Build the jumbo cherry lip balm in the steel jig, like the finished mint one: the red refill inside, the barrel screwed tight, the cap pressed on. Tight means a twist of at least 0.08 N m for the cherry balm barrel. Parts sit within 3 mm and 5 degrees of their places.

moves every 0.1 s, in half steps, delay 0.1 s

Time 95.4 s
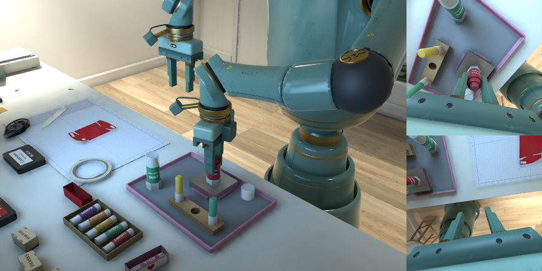C530 R485599489500600499424501565047e469531558 L506626434500600501545499589028e557553386

hold
hold
L501500502500502500500
L501500502500510500500
L500498500500518500500
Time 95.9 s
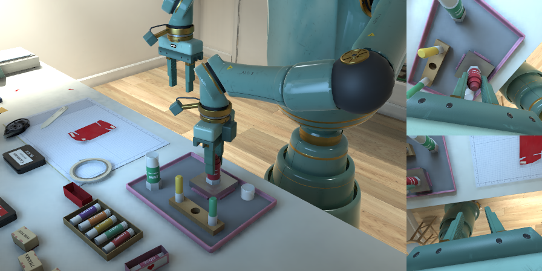C530 R485599489501600499424501565047e469531558 L506626434500600501546499589028e557553385

L500498500500522500500
L500500500500522500500
L501500502500522500500
L501500502500520500500
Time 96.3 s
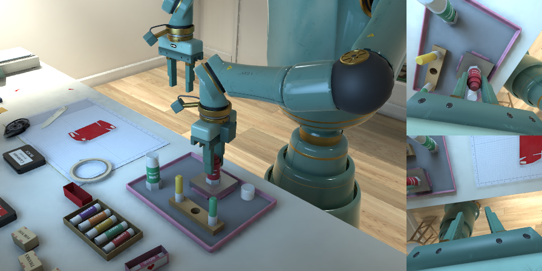C530 R485598489500600499424501565047e469531558 L506626434501600501559499581028e557553386

L500500500500500500500
hold
hold
hold
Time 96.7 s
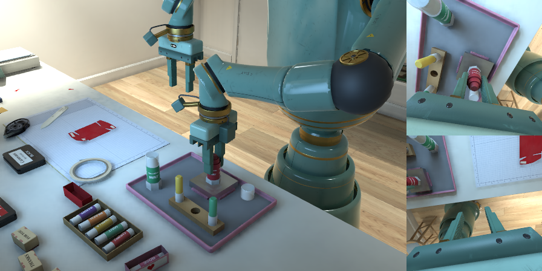C530 R485599489500600499424501565047e469531558 L506626434501600501562499579028e557553386

hold
L500498500500498500516
hold
hold
hold
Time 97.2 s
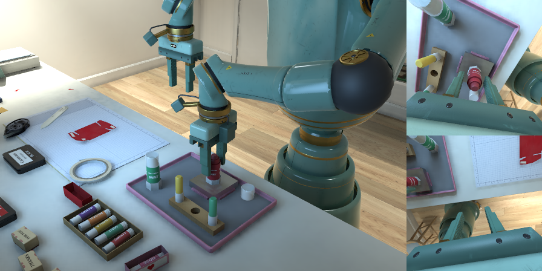C530 R485599489500600499424501565047e469531558 L506626434501600501561499579044e557553386

L503498501
L503494501
L500488500
L500482500
L500478500
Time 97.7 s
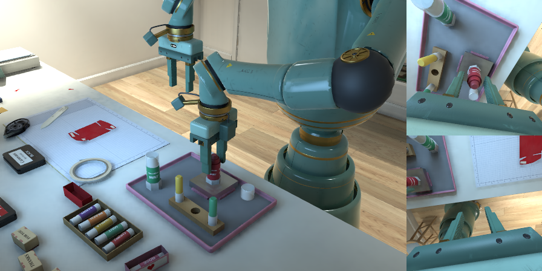C530 R485599489500600499424501565047e469531558 L506625434501600501561499579044e557553385

L500474500
L501468502500494500500
L504466500500486500500
L509466496500478500500
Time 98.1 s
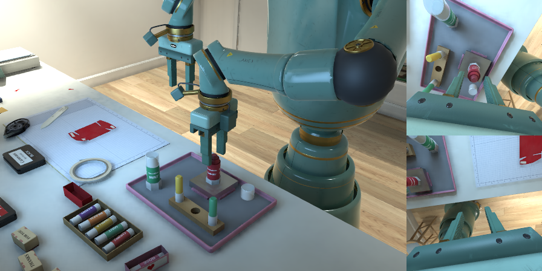C530 R485599489501600499424501565047e469531558 L506618434500600501557499582044e557548384

L518470492500472500497
L527480486498470501500
L536490482500468500500
L542496482500466500500
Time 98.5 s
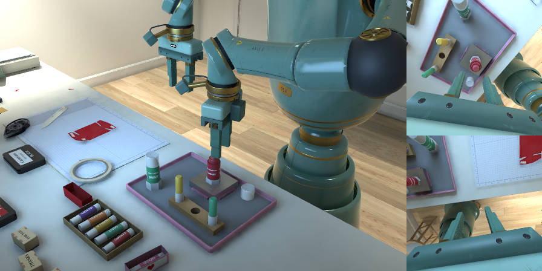C530 R485599489501600499424501565047e469531558 L510613432500600501540500592041e560545381

L544500481499466498500
L542500482499466498500
L540502482500466500500
L535510485500466500500
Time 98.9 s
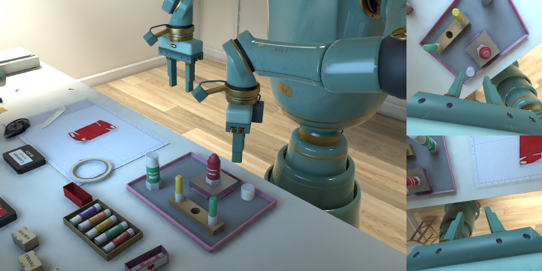C530 R485599489501600499424501565047e469531558 L521613427499600500512500599041e570543376

L529520487500466500500
L518530492500468500500
L507538497500470500500
L504538498497476499500
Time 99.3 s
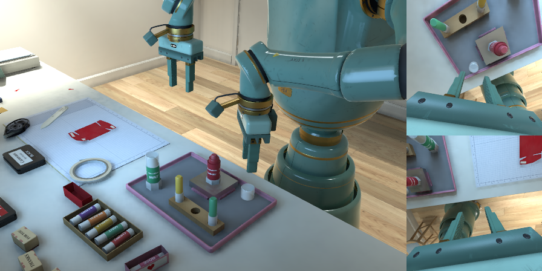C530 R485599489501600499424501565047e469531558 L525620425499600500487500599041e574545375

L502534499498484501500
L500530500500492500500
L501524502
L501520502
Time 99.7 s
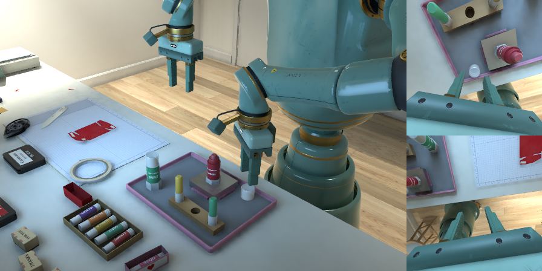C530 R485598489500600499424501565047e469531558 L525627425500600500479500598041e574549376

L500516500
L500512500
L500508500
hold
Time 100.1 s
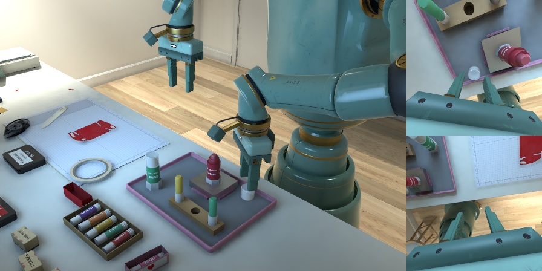C530 R485599489500600499424501565047e469531558 L525629425500600500479500598041e574551377

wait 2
L502500499
L503502501
L501504502
L500508500
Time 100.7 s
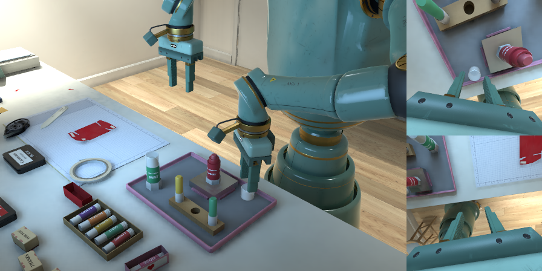C530 R485599489500600499424501565047e469531558 L525630425500600500479500598041e574551377

L500510500500498500500
L501510502
L501510502
L502512499
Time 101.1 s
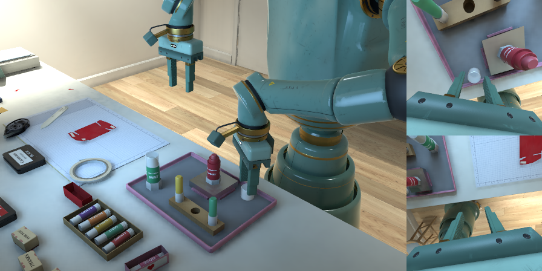C530 R485599489500600499424501565047e469531558 L525633425500600500478500598041e573553377

L502512499501500502500
L501510502
L501510502
L500510500
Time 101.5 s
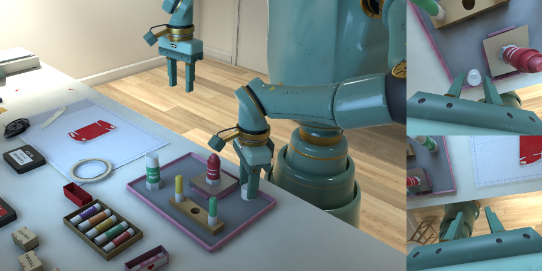C530 R485599489500600499424501565047e469531558 L525635425499600500478500598041e574554378

L500508500
L501506502
hold
hold
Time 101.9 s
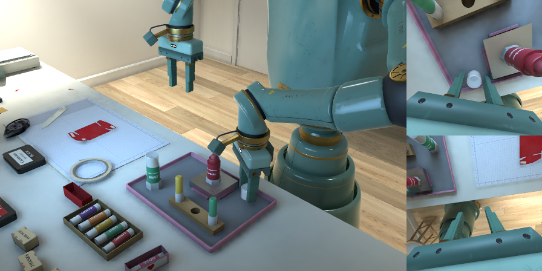C530 R485599489500600499424501565047e469531558 L525637425499600500478500598041e574555378

hold
L502500499500500500460
L502500499500500500460
L500500500500500500462
hold
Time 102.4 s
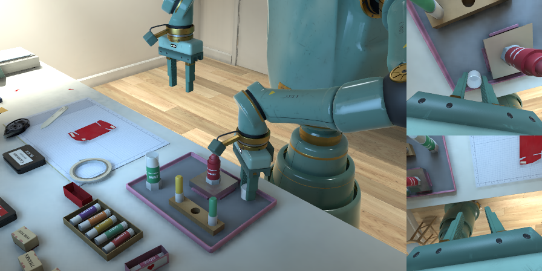C530 R485599489500600499424501565047e469531558 L525637425499600500478500598029e574555378

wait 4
L503496501
L503492501
L500486500
L500480500
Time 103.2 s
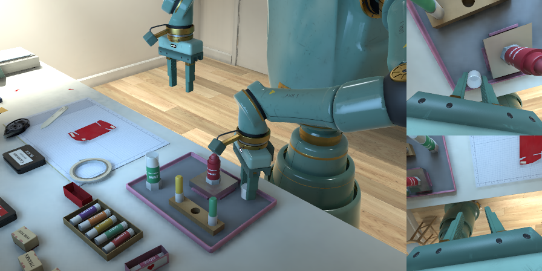C530 R485599489500600499424501565047e469531558 L525636425499600500478500598029e574554378

L500474500
L500470500
L501466502
L500462500
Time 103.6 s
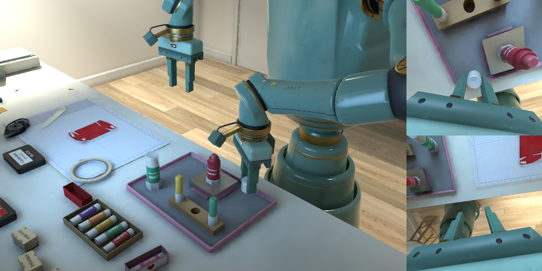C530 R485599489501600499424501565047e469531558 L525630425499600500478500598029e574551376

L500458500
L502454499
L502454499
L499454503
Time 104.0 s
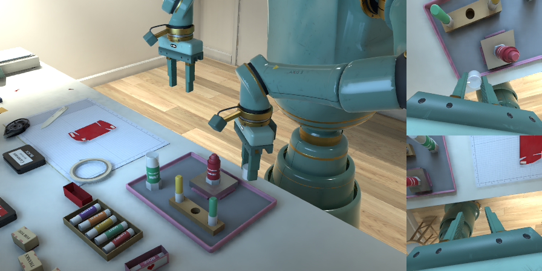C530 R485599489501600499424501565047e469531558 L525621425499600500478500598029e575546375

L492456508499500498500
L484458509
L473472514
L462484519
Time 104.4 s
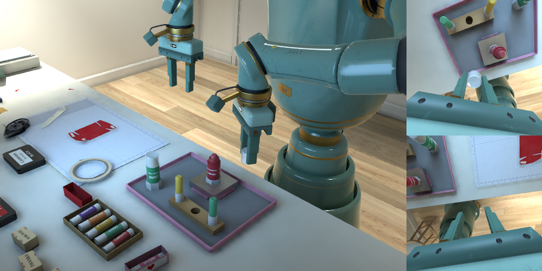C530 R485599489500600499424501565047e469531558 L523612426500600500478500598029e571541376

L459492520
L460496519
L462498519
L466500517
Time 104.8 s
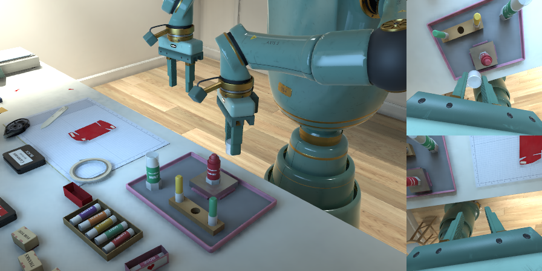C530 R485599489500600499424501565047e469531558 L514610430500600500478500598029e562541380

L470502515
L473504514
L481508511
L490512507
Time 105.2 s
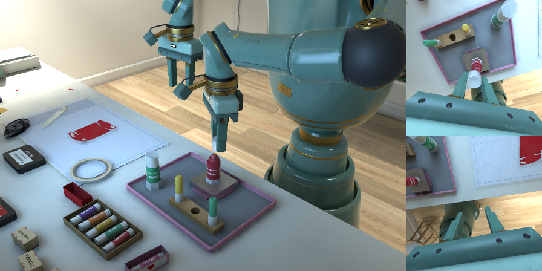C530 R485599489500600499424501565047e469531558 L508611433500600500478500598029e557541383

L496510502
L500508500
hold
hold
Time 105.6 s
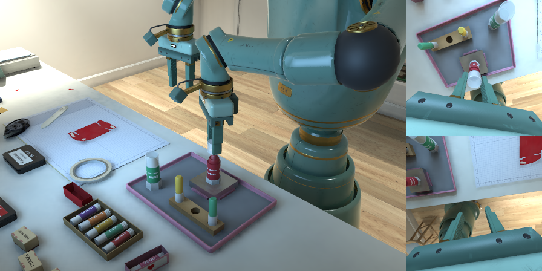C530 R485599489500600499424501565047e469531558 L506613434500600500478500598029e556543384

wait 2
L502500499
L502502499
hold
L500504500
